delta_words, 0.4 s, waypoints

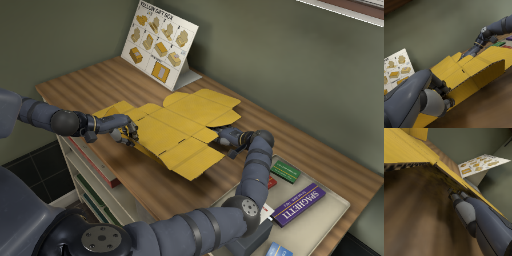R 133 799 792, -16 96 22, -57 -27 78, 28, tips 56 104 74, 27 143 97, 4 151 105, -18 145 97, -40 123 85. L -168 673 699, 44 90 7, -66 37 -65, 0, tips 15 -39 124, 21 -51 125, 4 -50 124, -13 -49 121, -28 -48 109. Base. Camera 1653, 2 66 75, 100 -3 0

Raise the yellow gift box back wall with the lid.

R left 2 away 2 tipaway 0 open 1t501499500i500500500m500502496r500499500l500500500 L right 0 tipaway 0t503466482i497521489m501507497r501503499l500501500 B500500500
